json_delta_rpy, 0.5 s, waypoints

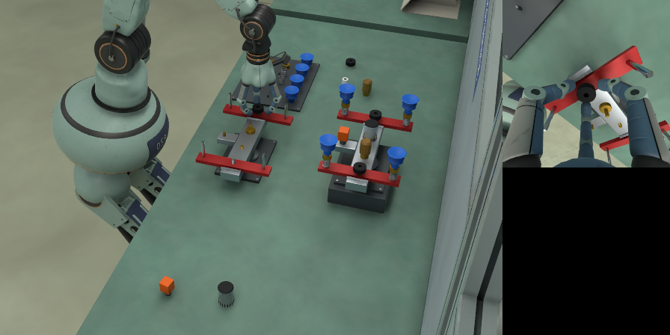R 347 -11 96, 0 0 -100, 39 -92 0, 40, tips 0 -27 147, 24 14 147, -25 14 147. Base. Camera 780 -1466 1230, -22 71 -66, 96 29 -1

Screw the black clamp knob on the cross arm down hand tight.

{"arm": {"position": {"x": 0.1, "y": -0.1, "z": -1.0}, "rotation": {"roll": -0.1, "pitch": -0.1, "yaw": 64.5}, "thumb": {"thumb_x": 0.0, "thumb_y": 0.0, "thumb_z": 0.1}, "index": {"index_x": -0.1, "index_y": 0.0, "index_z": -0.8}, "middle": {"middle_x": 0.1, "middle_y": 0.1, "middle_z": -0.8}}, "base": {"forward": 0.3, "left": -0.3, "turn_left": 0.0}}
